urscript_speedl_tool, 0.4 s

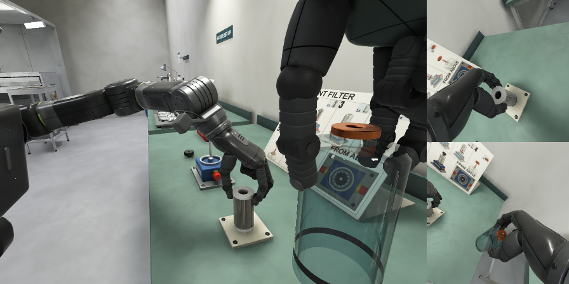R 87 58 128, 0 100 0, 96 0 29, 50, tips 15 13 124, 24 78 126, 6 78 125, -10 43 56, -22 42 51. L 57 245 379, 0 100 0, -95 0 31, 36, tips 15 -19 124, 23 -70 125, 6 -69 125, -10 -43 56, -22 -42 51. Camera 1183, -1 32 95, 100 3 0

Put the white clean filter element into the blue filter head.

speedl(in_tool([0.000, 0.000, 0.000, 0.00, 0.00, 0.00]), a=5) # right
rq_move(162) # right
set_thumb([0.000, 0.000, 0.000]) # right
set_index([0.000, 0.000, 0.000]) # right
set_middle([0.000, 0.000, 0.000]) # right
set_ring([0.000, 0.000, 0.000]) # right
set_little([0.000, 0.000, 0.000]) # right
speedl(in_tool([-0.002, 0.001, -0.021, 0.00, 0.00, 0.00]), a=5) # left
rq_move(199) # left
set_thumb([0.000, 0.000, 0.000]) # left
set_index([0.000, 0.000, 0.000]) # left
set_middle([0.000, 0.000, 0.000]) # left
set_ring([0.000, 0.000, 0.000]) # left
set_little([0.000, 0.000, 0.000]) # left
